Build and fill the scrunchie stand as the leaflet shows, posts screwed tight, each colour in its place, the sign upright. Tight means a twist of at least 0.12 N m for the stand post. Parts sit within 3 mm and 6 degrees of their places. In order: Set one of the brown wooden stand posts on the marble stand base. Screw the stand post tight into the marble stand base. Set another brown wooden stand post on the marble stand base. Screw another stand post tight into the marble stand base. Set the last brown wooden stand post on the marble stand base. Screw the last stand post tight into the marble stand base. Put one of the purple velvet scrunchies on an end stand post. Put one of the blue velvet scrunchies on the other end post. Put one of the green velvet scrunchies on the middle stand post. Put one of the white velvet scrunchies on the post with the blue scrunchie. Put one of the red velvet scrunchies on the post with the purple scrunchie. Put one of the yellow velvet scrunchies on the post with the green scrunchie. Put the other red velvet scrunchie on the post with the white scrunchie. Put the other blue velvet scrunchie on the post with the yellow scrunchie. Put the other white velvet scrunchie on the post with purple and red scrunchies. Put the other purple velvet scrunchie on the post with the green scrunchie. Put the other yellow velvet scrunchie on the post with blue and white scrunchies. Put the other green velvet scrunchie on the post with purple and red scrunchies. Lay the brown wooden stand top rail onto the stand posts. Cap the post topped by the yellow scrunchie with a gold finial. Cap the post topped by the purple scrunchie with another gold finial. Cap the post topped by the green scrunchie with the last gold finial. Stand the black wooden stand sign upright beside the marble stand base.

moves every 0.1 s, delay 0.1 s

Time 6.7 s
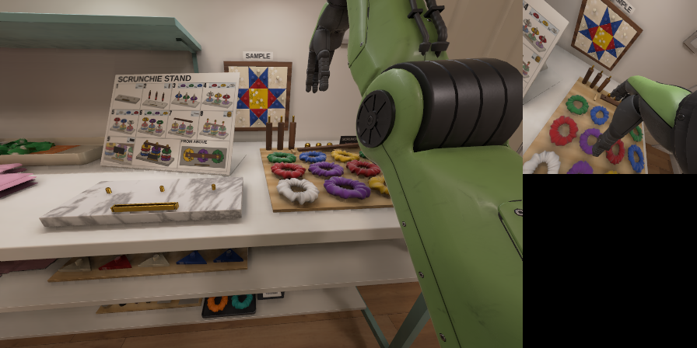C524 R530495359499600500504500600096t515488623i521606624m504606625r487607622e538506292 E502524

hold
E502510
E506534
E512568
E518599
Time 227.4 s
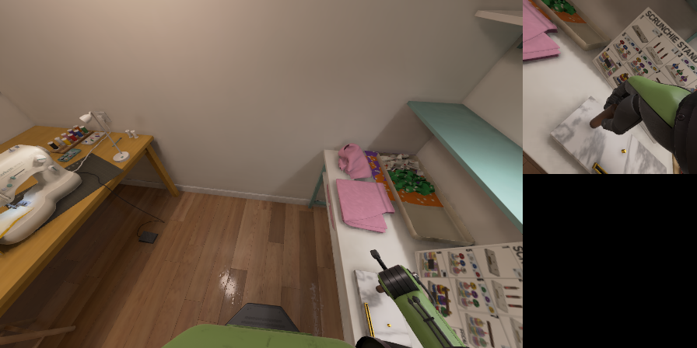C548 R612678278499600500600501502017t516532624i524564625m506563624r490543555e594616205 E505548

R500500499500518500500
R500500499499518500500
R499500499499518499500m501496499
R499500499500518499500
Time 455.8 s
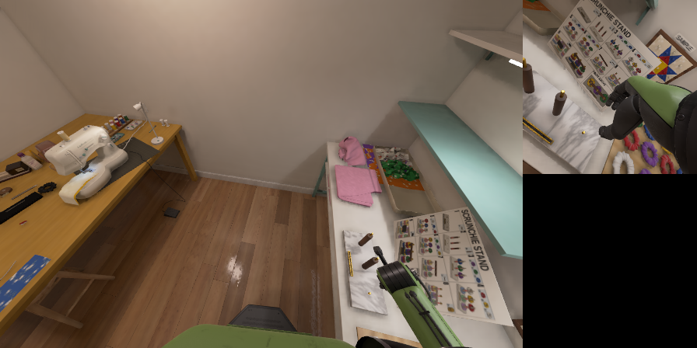C548 R614679278499600501600501495044t515517624i523576626m506576625r490540566e595615205 E505548

R507511474501499499500
R510516461502499500500
R513517454503498501500
R516516454502497501500
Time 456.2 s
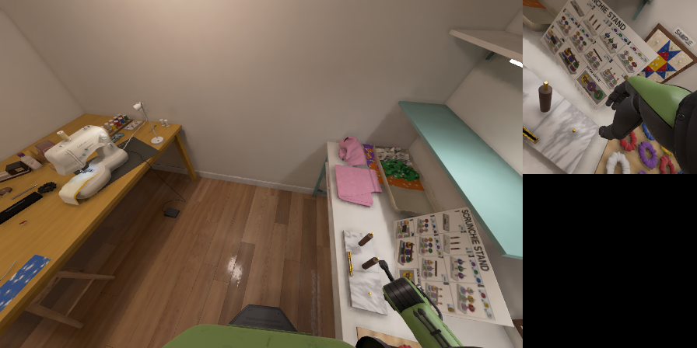C548 R617684265500600504600500496044t515517624i523576626m506576625r490540566e600604194 E505548

R519517456501497502500
R521517459501497503500
R523515459501496505500
R526513459501494505500
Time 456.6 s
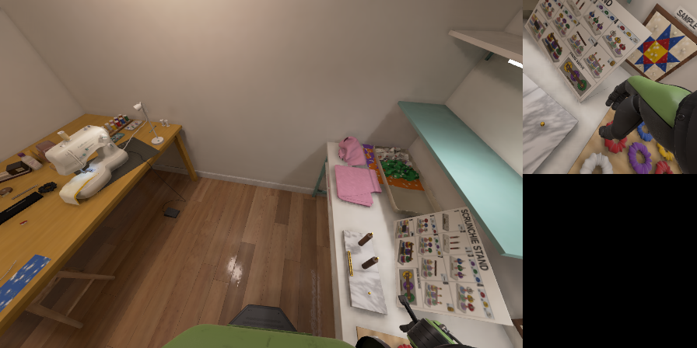C548 R626691246496600506600504501044t515517624i523576626m506576625r490540566e607590188 E505548

R532510461501492506500
R538506466501491507500
R542501475501488507500
R543497482502486506500
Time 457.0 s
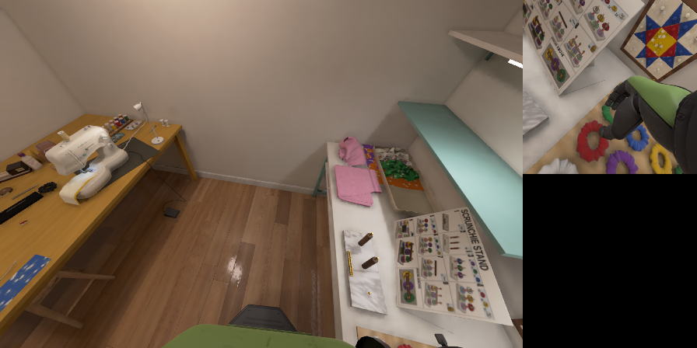C548 R640695231486599506598513514044t515517624i523576626m506576625r490540566e613579191 E505548

R542493488502484505500
R539490491503483504500
R537486493503483502500
R535483494503483501500
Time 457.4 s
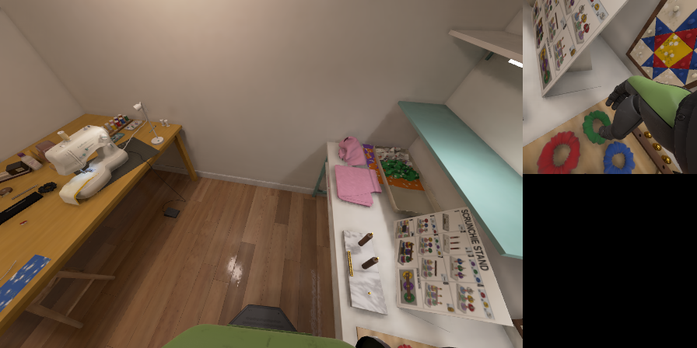C548 R657692225477597505591519537044t515517624i523576626m506576625r490540566e616577195 E505548

R533481496504483498500
R531480495504483496500
R530481491503484494500
R528482488502485491500
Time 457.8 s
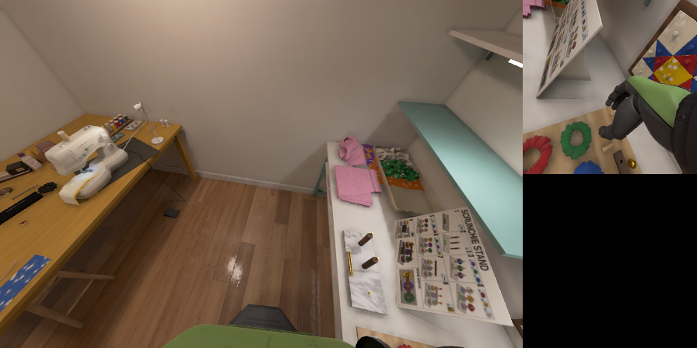C548 R671683223479598504579514560044t515517624i523576626m506576625r490540566e616580197 E505548

R526488484501488489500
R522494481499490487500
R515500483498494489500
R509502489498497492500
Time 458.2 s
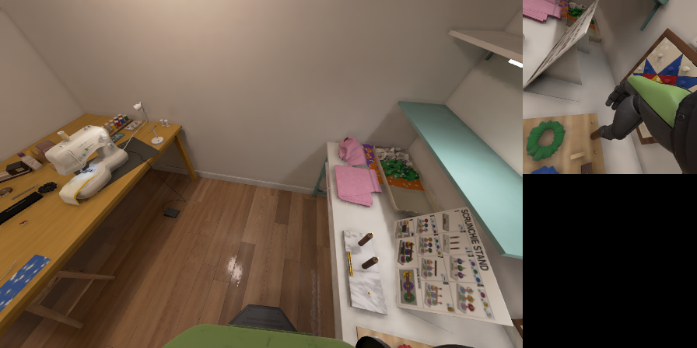C548 R682679216495600502569502572044t515517624i523576626m506576625r490540566e614586199 E505548

hold
hold
R500500500
hold
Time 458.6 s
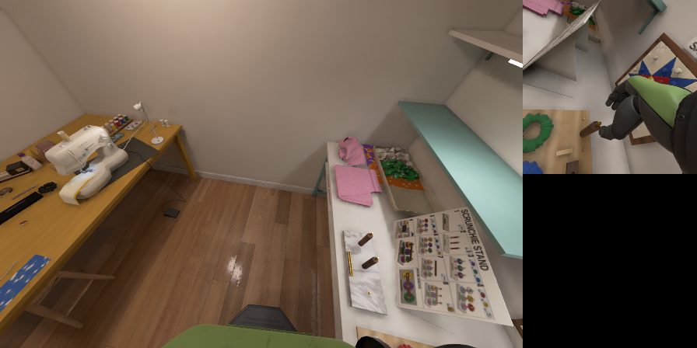C548 R684680214500600501568500573044t515517624i523576626m506576625r490540566e614587199 E505548

hold
R500500499500501500500
R501501498500502500500
R501501498500503500500
R500501498500503500500
R500500498
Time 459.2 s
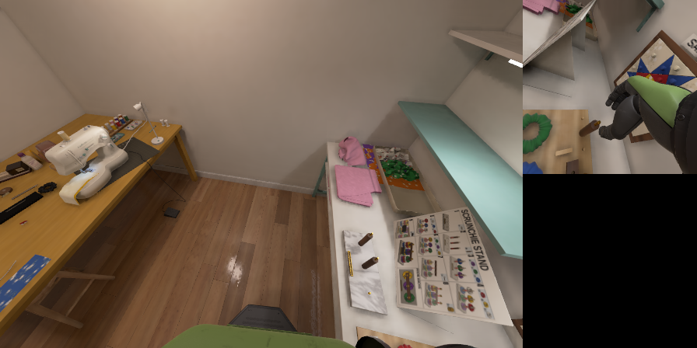C548 R684680213500600501571500571044t515517624i523576626m506576625r490540566e613588199 E505548

hold
hold
hold
R500502500
R500508500e500508500
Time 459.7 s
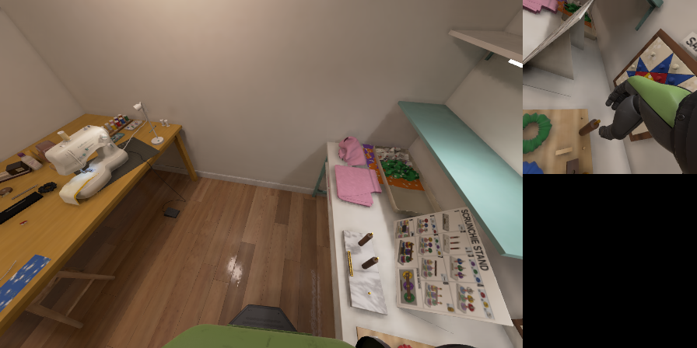C548 R684680213500600501571500571044t515517624i523576626m506576625r490540566e613588199 E505548

R500516500e500516500
R500523500e500523500
R501527500e498526500
R500527500e498526500
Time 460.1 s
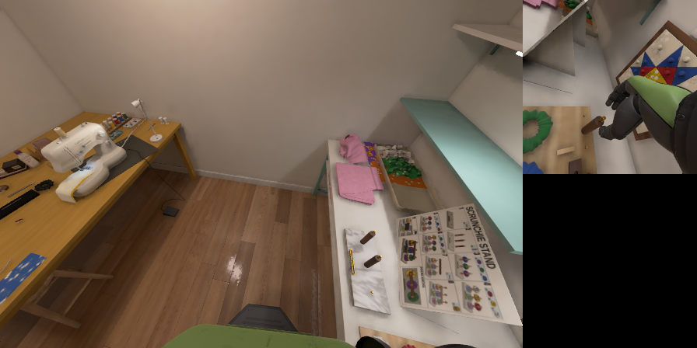C548 R684681213500600501571499570044t515517624i523576626m506576625r490540566e613588199 E505548

R500525500e499525500
R500523500e500523500
R501523500e500523500
R501519500e501520500
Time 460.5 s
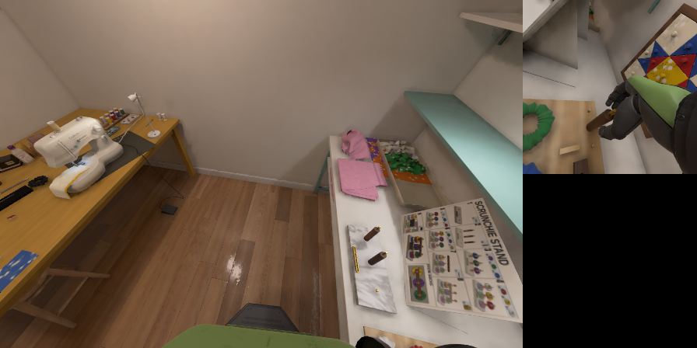C548 R684681213501600501571499570044t515517624i523576626m506576625r490540566e613589199 E505548

R501512500e502514500
hold
hold
hold
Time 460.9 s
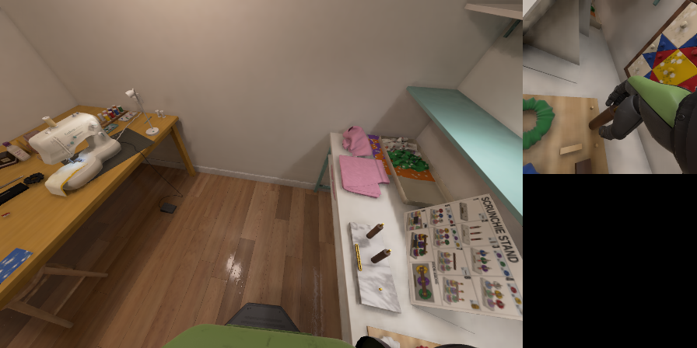C548 R684680213500600501571500571044t515517624i523576626m506576625r490540566e613588199 E505548

hold
hold
Rt500506500i500493500m500493500
Rt500511500i500488500m500488500
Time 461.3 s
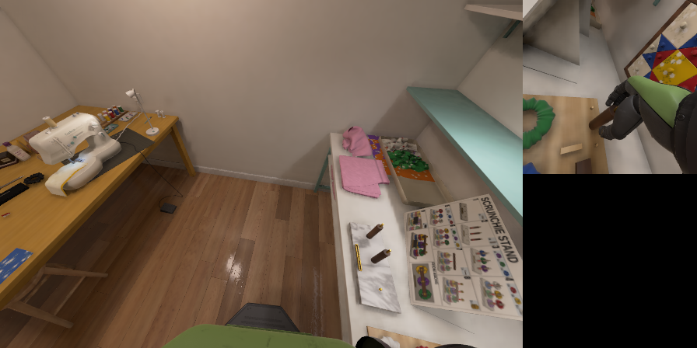C548 R684680213500600501571500571042t515518624i523575626m506575625r490540566e613588199 E505548

Rt500511500i500488500m500488500
Rt500510500i500494500m500494500
Rt500503500i500496500m500496500
Rt500503500
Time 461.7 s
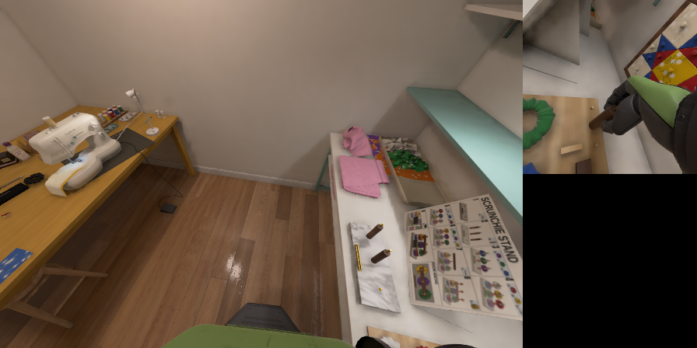C548 R684680213500600501571500571020t515529625i523565626m506564626r490540566e613588199 E505548

Rt501507498i500494498m500495498r500500499
Rt502519494i499490497m500491496r500500497
Rt502521492i499489496m500490495
Rt502517494i498491497m500493497r500500497
